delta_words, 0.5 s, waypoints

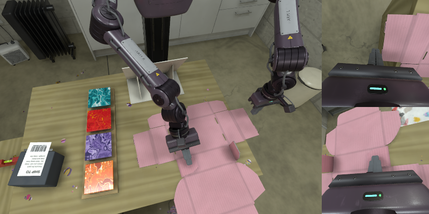R 111 644 140, 30 75 -59, -95 20 -23, 0. L 420 642 353, 2 100 -7, -97 0 -24, 0. Base. Camera 668, 1 86 50, 100 -1 0

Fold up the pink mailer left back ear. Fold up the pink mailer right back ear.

R left 20 up 61 away 19 tipaway 4 tipleft 3 open 1 L left 1 down 2 near 1 tipaway 0 open 5 B500500500
